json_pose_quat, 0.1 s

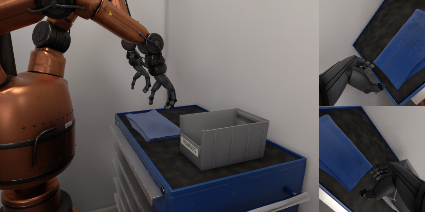R 512 177 135, -24 -24 -94, 67 66 -34, 50, tips 13 8 104, 18 71 105, 3 71 105, -10 71 102. L 322 383 137, -24 -23 -94, -66 -67 33, 50, tips 12 -8 105, 18 -71 105, 3 -71 105, -10 -71 102. Camera 848 -595 363, -38 88 -27, 92 40 0
{"right": {"position": [0.512, 0.177, 0.135], "rotation": [0.066, -0.378, -0.910, 0.158], "gripper": 0.050, "thumb": [0.013, 0.008, 0.104], "index": [0.018, 0.071, 0.105], "middle": [0.003, 0.071, 0.105], "ring": [-0.010, 0.071, 0.102]}, "left": {"position": [0.322, 0.383, 0.137], "rotation": [0.156, 0.911, -0.376, -0.067], "gripper": 0.050, "thumb": [0.012, -0.008, 0.105], "index": [0.018, -0.071, 0.105], "middle": [0.003, -0.071, 0.105], "ring": [-0.010, -0.071, 0.102]}}

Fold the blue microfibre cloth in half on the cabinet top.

{"right": {"position": [0.512, 0.177, 0.152], "rotation": [0.067, -0.378, -0.909, 0.159]}, "left": {"position": [0.322, 0.382, 0.154], "rotation": [0.157, 0.911, -0.376, -0.068], "thumb": [0.013, -0.008, 0.105], "middle": [0.004, -0.071, 0.105]}}
